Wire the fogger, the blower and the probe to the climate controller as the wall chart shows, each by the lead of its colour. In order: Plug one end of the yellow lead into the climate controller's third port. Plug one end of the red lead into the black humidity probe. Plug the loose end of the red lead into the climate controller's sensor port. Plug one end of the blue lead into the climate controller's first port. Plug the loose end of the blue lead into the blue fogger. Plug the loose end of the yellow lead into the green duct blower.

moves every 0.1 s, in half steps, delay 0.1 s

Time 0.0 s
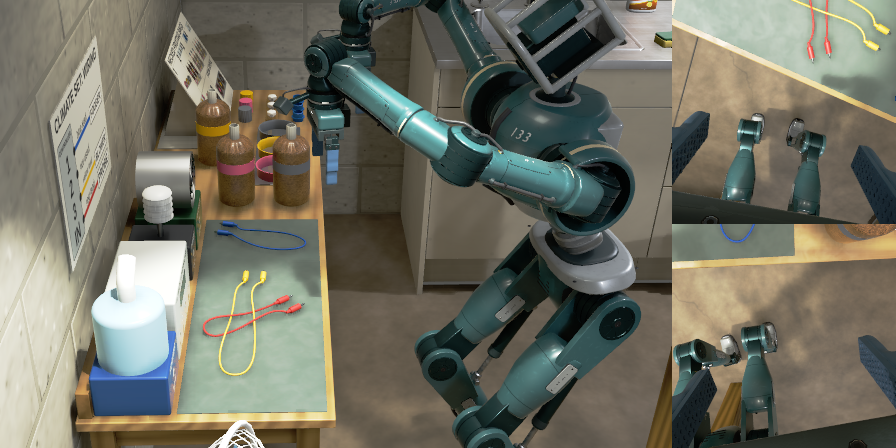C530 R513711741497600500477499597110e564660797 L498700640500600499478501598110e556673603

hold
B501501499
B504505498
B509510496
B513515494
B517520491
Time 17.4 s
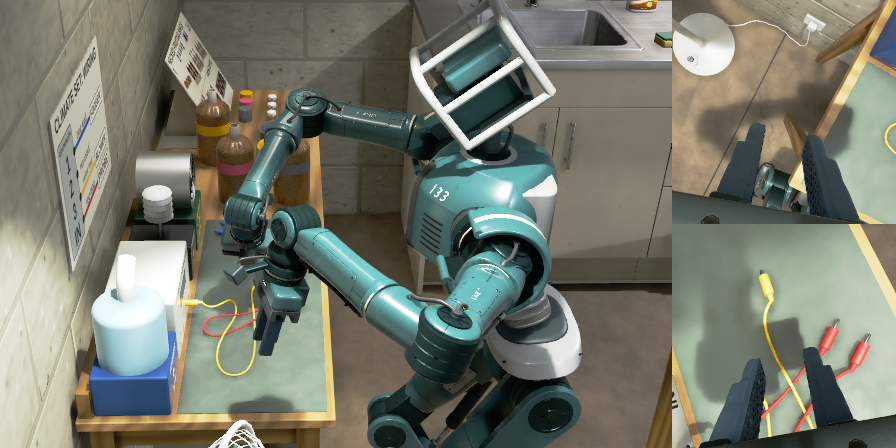C530 R464768657513586550597500475030e487695695 L475730543475596491470501595030e539689494

R536512509500564498500e502512518
R534524507500562498500e502520520
R528538505502554500500
R522550503502544500500
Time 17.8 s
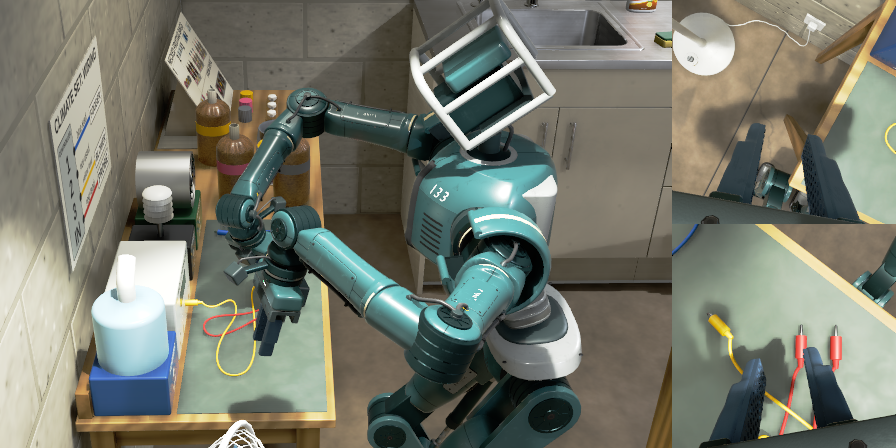C530 R472772659533585540577500437030e488698699 L475730543475596491470502595030e539689494

R512550500500528500500
R504542498498514500500
R500524498500506500500
R500508500500502500500
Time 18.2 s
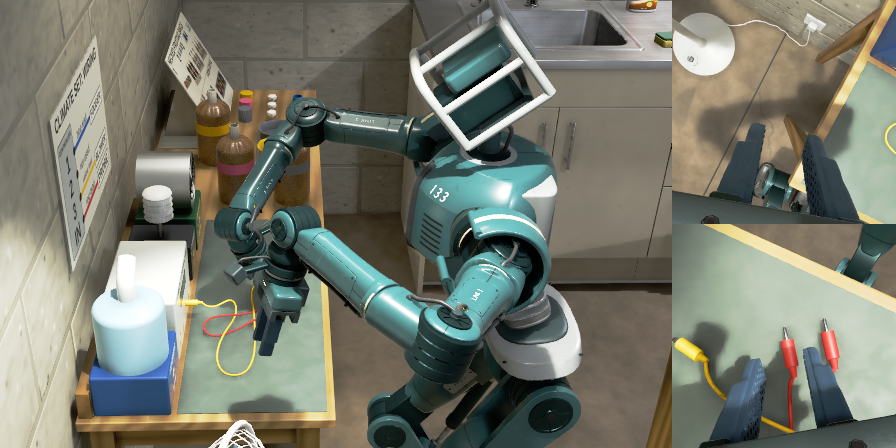C530 R473781659539585535568499426030e488703700 L475730543475596491470501595030e539689494

R500500500
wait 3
R500500498
hold
R500500498
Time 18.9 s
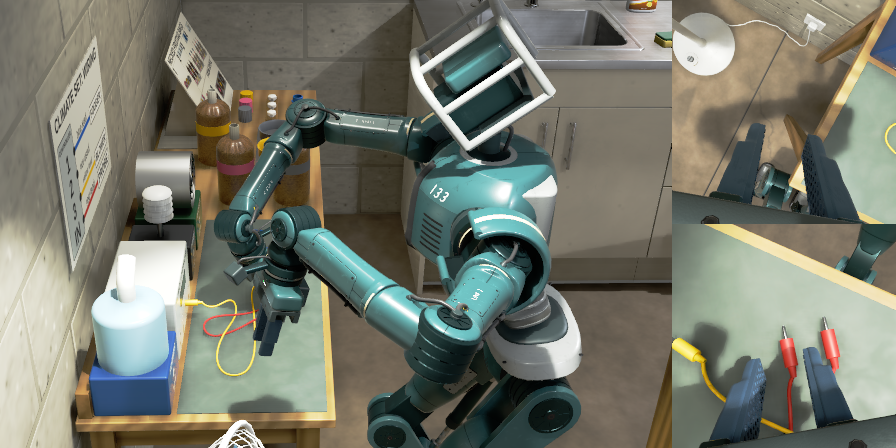C530 R473781659539585535568499426030e488703699 L475730543475596491470502595030e539689494

hold
hold
R502512500500500500496
R506524502
R508536504
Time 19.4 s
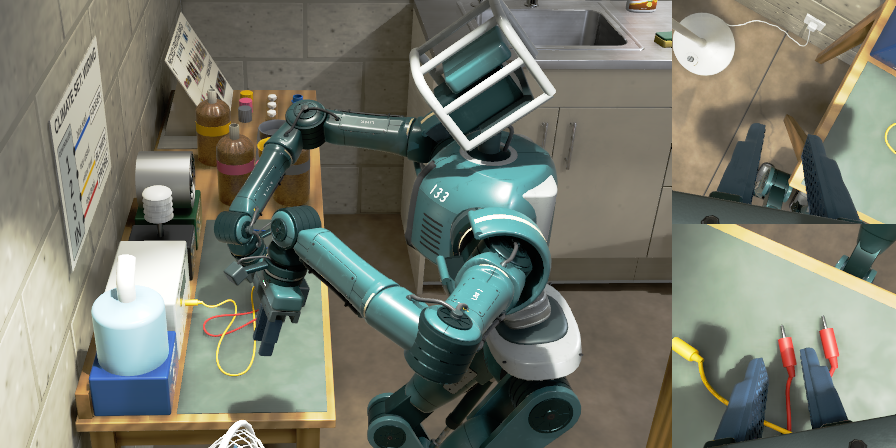C530 R474783659539585535568499426026e488705699 L475730543475596491470501595030e539689494

R510538506
R508534506
R506526504
hold
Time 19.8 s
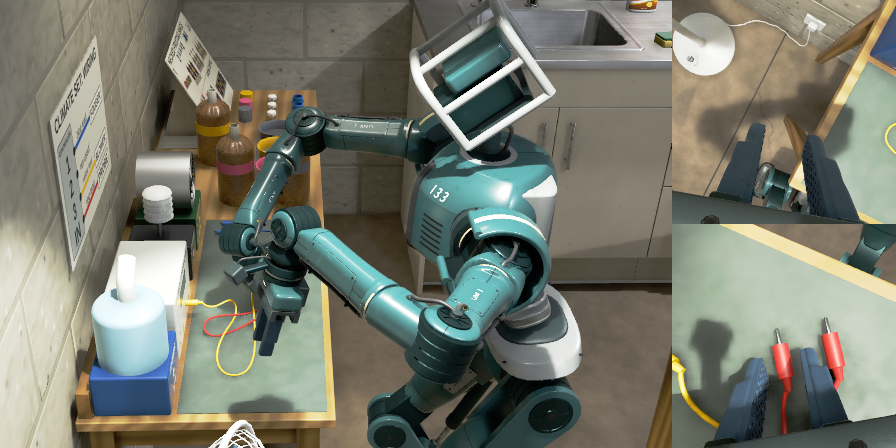C530 R476790660539585535568499426026e488708699 L475730543475596491470502595030e539689494

R502504500
hold
R500500500500500500474
hold
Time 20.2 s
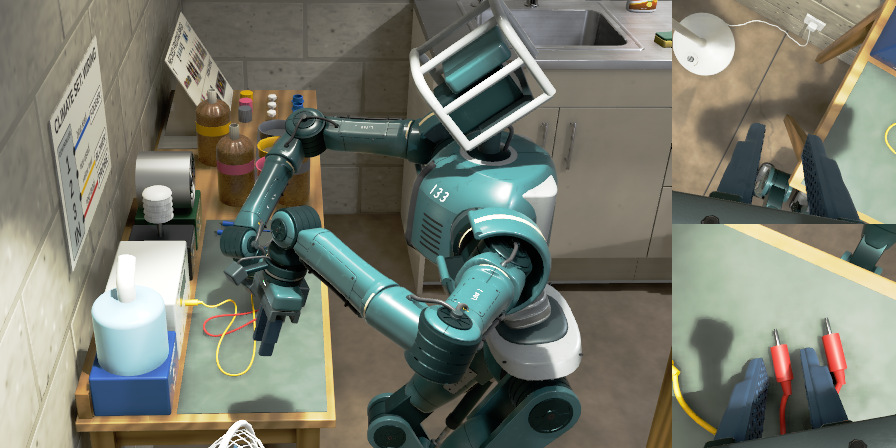C530 R476791660539585535568499426022e488709699 L475730543475596491470502595030e539689494

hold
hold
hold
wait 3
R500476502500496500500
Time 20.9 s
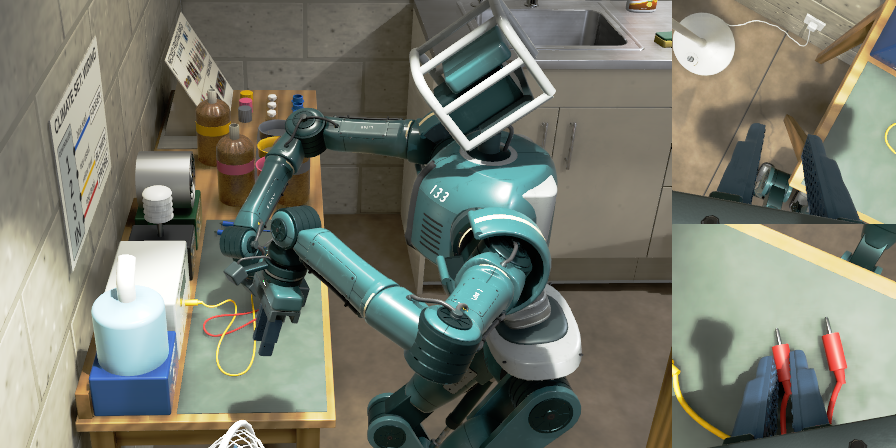C530 R476790660539585535568499426011e488709699 L475730543475596491470502595030e539689494

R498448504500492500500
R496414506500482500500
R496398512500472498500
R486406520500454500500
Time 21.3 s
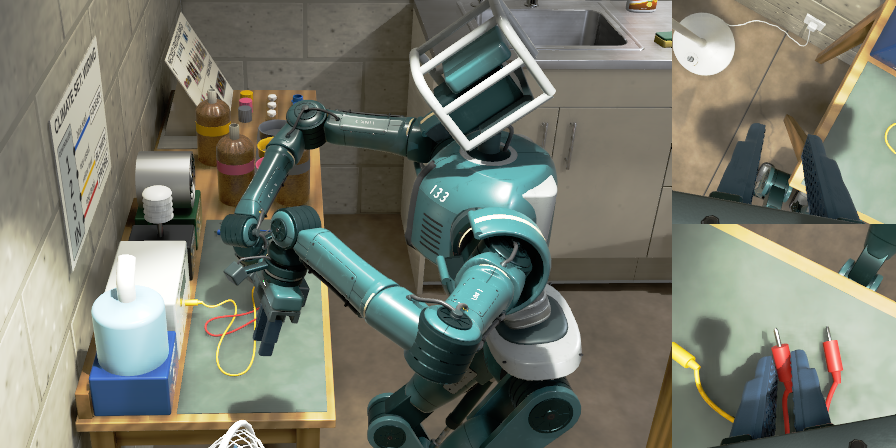C530 R475778661535585538574499433013e489700702 L475730543475596491470502595030e539689494

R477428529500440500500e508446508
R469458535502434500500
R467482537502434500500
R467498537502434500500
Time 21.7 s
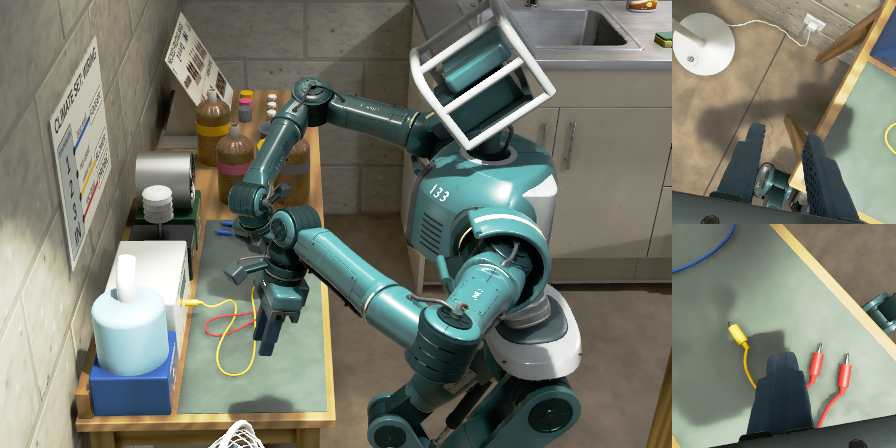C530 R469765666516585550595500469000e491691705 L475730543475596491470501595030e539689494

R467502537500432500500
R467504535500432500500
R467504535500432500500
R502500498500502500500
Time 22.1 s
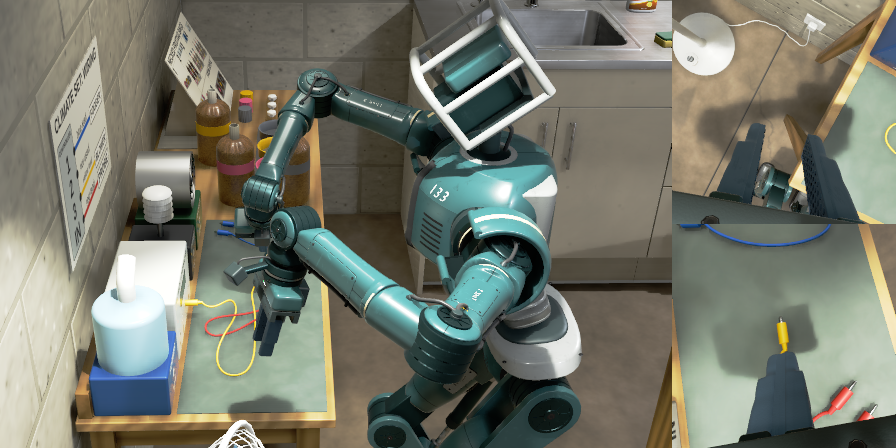C530 R462765673491585552599500517000e494690713 L475730543475596491470501595030e539689494

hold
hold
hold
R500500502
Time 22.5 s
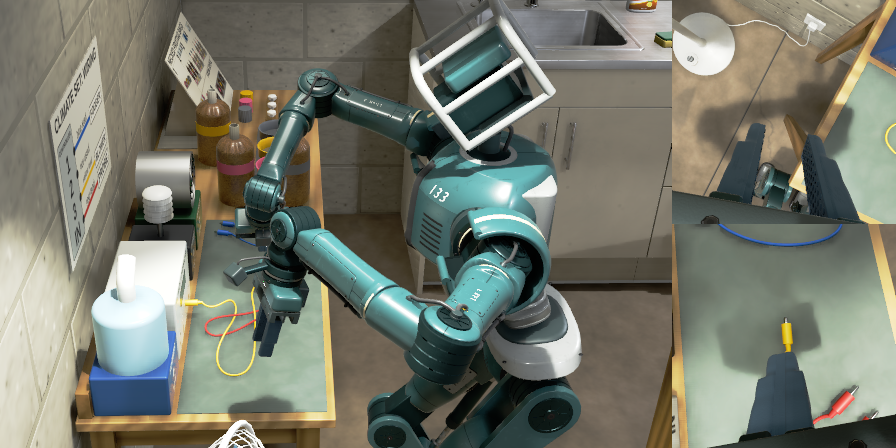C530 R463765672495585552599500510000e493691710 L475730543475596491470502595030e539689494

R500500500500502500530
R504506496500510500500
R508512492500520500500
R514520486500534500500
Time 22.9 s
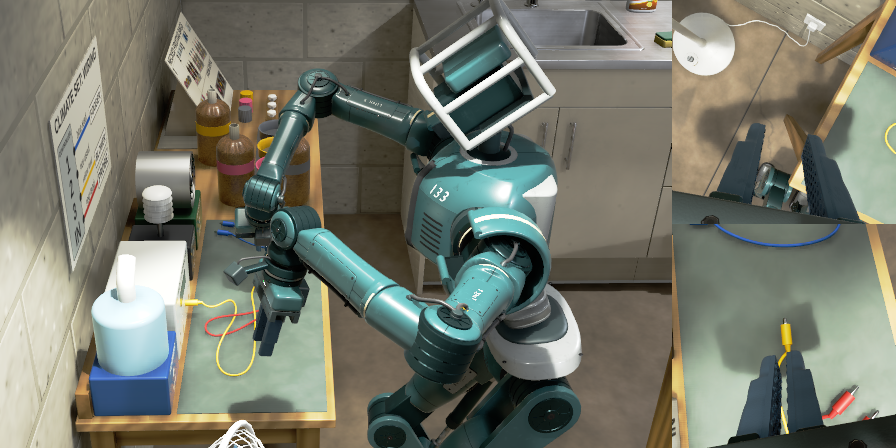C530 R464766672497585552600500506016e492692709 L475730543475596491470502595030e539689494

R520526480500546500500
R525532475500556500500
R527534473500562500500
R527534471500564500500e489528478
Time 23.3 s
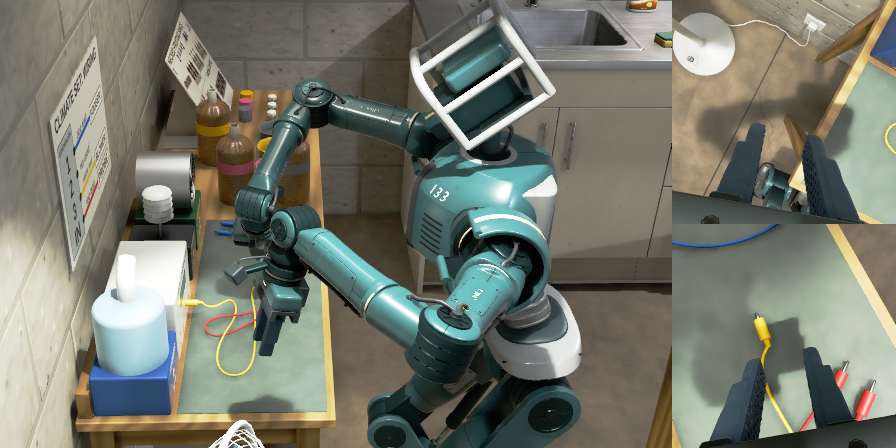C530 R468772668515585550596500472030e490697705 L475730543475596491470502595030e539689494

R525534469500564500500e492522480
R523532469500558500500e496522490
R519528474500550498500e498526496
R516520480500538500500
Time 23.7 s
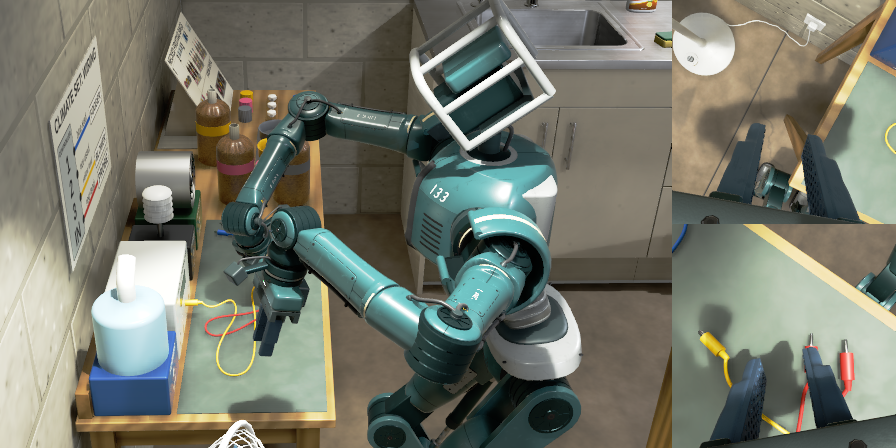C530 R474778662535585539575500434030e488702702 L475730543475596491470502595030e539689494

R510514486500528500500
R506508492500516500500
hold
hold
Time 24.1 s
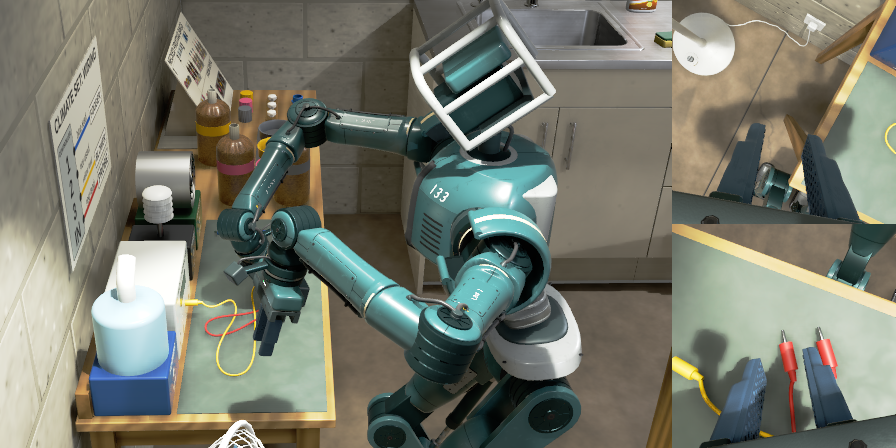C530 R476781660542585533562500421030e488704702 L475730543475596491470502595030e539689494

hold
R502510500498498500496
R504522502
R506532504500498500500
R504534504
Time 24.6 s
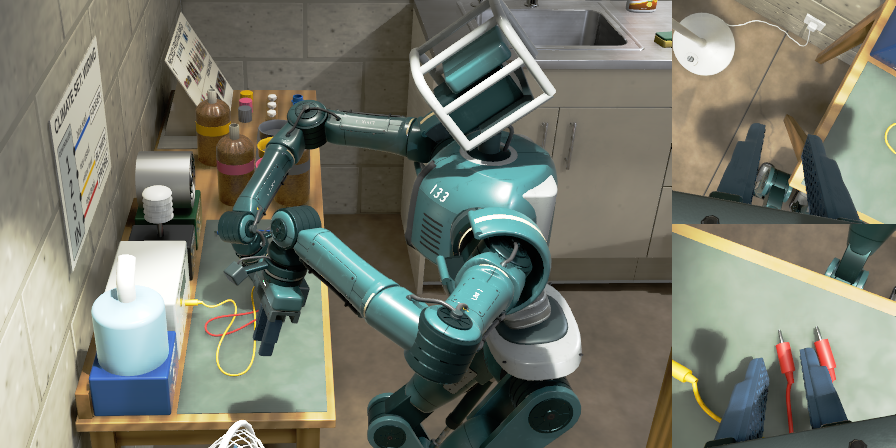C530 R477784660542585532562499422026e488706702 L475730543475596491470502595030e539689494

R504532502500498500500
R502524502
R502514502500498500500
hold
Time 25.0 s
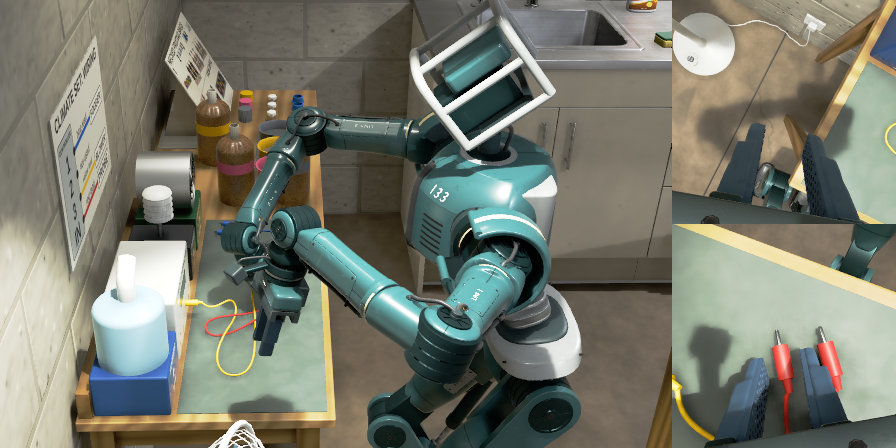C530 R478790660542585533563499423026e488709701 L475730543475596491470502595030e539689494

hold
R500500498500500502474
hold
hold
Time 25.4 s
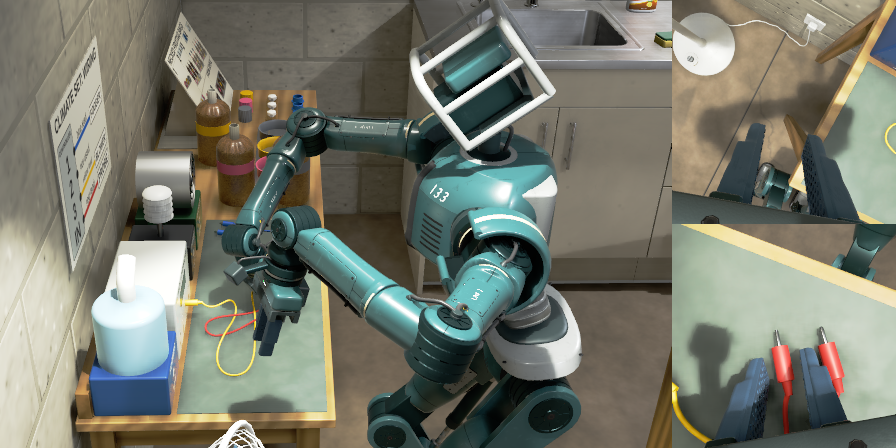C530 R478790660541585533564500423017e488709701 L475730543475596491470502595030e539689494

hold
hold
hold
R498474500500496500500
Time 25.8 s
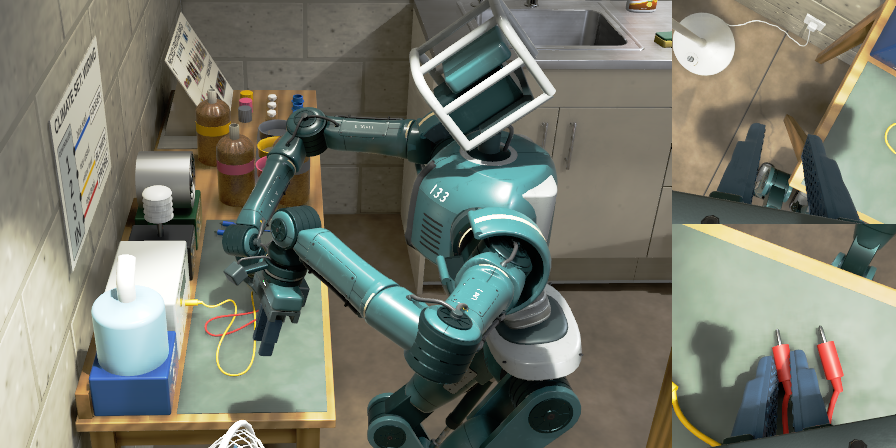C530 R478790660541585533564500423012e488709701 L475730543475596491470502595030e539689494

R496444502500490500500
R494412504500480500500
R492398510500470498500
R482406520500454498500
